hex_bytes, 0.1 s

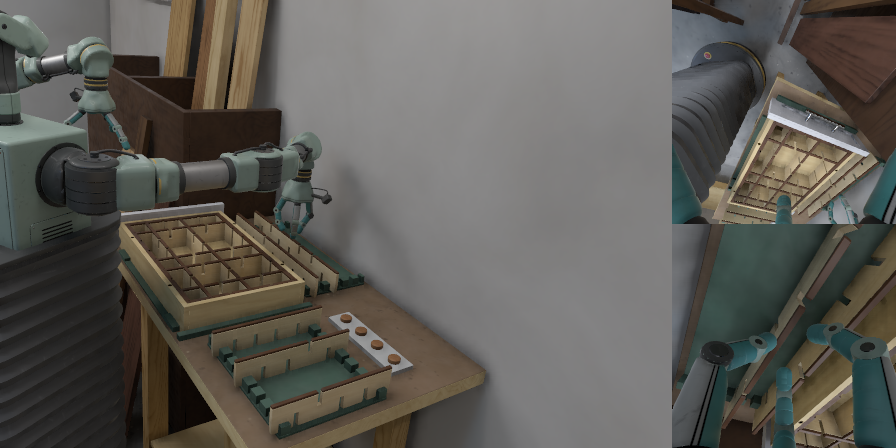R -54 627 1521, -4 100 -3, -83 -5 -56, 41, tips 0 -17 147, 30 17 147, -30 17 147. L -615 451 1578, 1 100 0, 0 0 100, 142, tips 0 109 127, 95 -55 129, -95 -55 129. Base. Camera 715, 4 37 93, 99 -11 0

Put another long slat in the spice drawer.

800800800800800800B6C8008008008008008008008008007FC7FB7FE800800800000800800800800800800800800800800800800
